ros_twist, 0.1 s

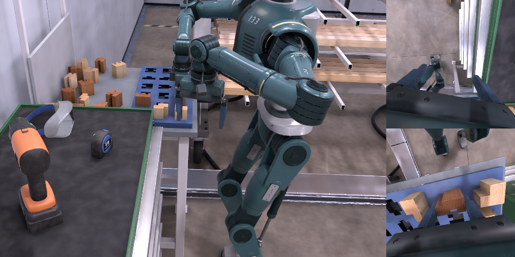R 333 -132 59, 1 0 -100, 6 100 0, 57. L 300 340 233, 0 0 -100, 94 -34 0, 110. Base. Camera 408 1358 825, -7 -85 -52, -100 6 4

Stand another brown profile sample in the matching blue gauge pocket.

right_twist: {linear: {x: 0.001, y: 0.000, z: -0.023}, angular: {x: 0.00, y: 0.00, z: 0.00}}
right_gripper: {position: 0.053}
left_twist: {linear: {x: 0.000, y: 0.000, z: 0.000}, angular: {x: 0.00, y: 0.00, z: 0.00}}
left_gripper: {position: 0.110}
cmd_vel: {linear: {x: 0.000, y: 0.000}, angular: {z: 0.00}}
